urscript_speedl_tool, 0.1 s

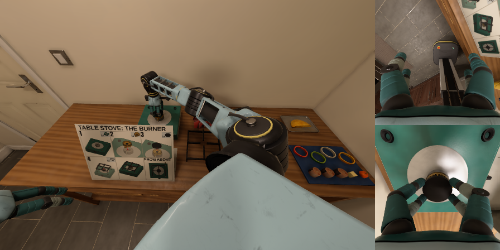R -182 549 564, 0 100 0, -5 0 -100, 43, tips 19 -30 131, 19 30 131, -19 30 131, -19 -30 131. L -349 354 13, 0 100 0, 62 0 79, 112, tips 19 66 131, 19 -66 131, -19 -66 131, -19 66 131. Base. Head -52 50. Camera 672, 0 77 64, 100 0 0

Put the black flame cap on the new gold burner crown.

speedl(in_tool([-0.002, 0.001, 0.010, 0.00, 0.00, 0.00]), a=5) # right
rq_move(190) # right
set_thumb([0.000, 0.000, 0.000]) # right
set_index([0.000, 0.000, 0.000]) # right
set_middle([0.000, 0.000, 0.000]) # right
set_ring([0.000, 0.000, 0.000]) # right
speedl(in_tool([0.000, 0.000, 0.000, 0.00, 0.00, 0.00]), a=5) # left
rq_move(0) # left
set_thumb([0.000, 0.000, 0.000]) # left
set_index([0.000, 0.000, 0.000]) # left
set_middle([0.000, 0.000, 0.000]) # left
set_ring([0.000, 0.000, 0.000]) # left
set_base([0.000, 0.000, 0.00])
set_head([0.00, 0.00])
